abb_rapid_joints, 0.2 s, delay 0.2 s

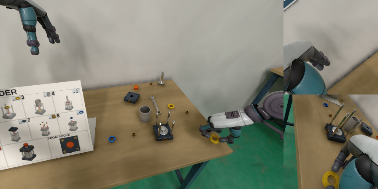R joints 59 93 -43 129 104 -45 -36, 499 -344 892, 0 0 -100, 46 89 0, 18, tips 24 31 134, 25 84 135, 9 55 79. L joints 99 41 -24 106 53 -116 31, 741 306 1233, 0 0 -100, -100 0 0, 119, tips 21 14 152, 30 -130 154, 6 -130 154. Torso joints 399. Base. Camera 234 -8 1362, 79 -7 -61, -9 -100 0
T_ROB_R: MoveAbsJ [59.2,93.0,-43.0,128.5,104.4,-45.2,-35.8], vmax, fine, tool0;
T_ROB_R: g_MoveTo 18.0;
T_ROB_R: Set_thumb [23.9,31.1,133.7];
T_ROB_R: Set_index [25.4,83.9,135.3];
T_ROB_R: Set_middle [8.7,55.2,78.8];
T_ROB_L: MoveAbsJ [99.5,40.9,-23.6,105.6,53.2,-115.5,31.3], vmax, fine, tool0;
T_ROB_L: g_MoveTo 119.0;
T_ROB_L: Set_thumb [21.4,13.5,151.9];
T_ROB_L: Set_index [30.0,-129.6,153.6];
T_ROB_L: Set_middle [5.8,-130.1,154.5];
Set_torso [399.0];
Set_base [0.0,0.0,0.0];

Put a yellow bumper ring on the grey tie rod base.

T_ROB_R: MoveAbsJ [59.6,93.4,-42.5,128.7,105.3,-45.9,-35.7], vmax, fine, tool0;
T_ROB_R: g_MoveTo 3.1;
T_ROB_R: Set_thumb [24.2,38.1,131.4];
T_ROB_R: Set_index [26.5,77.1,133.0];
T_ROB_R: Set_middle [8.7,55.2,78.6];
Set_base [-0.2,-0.1,0.0];
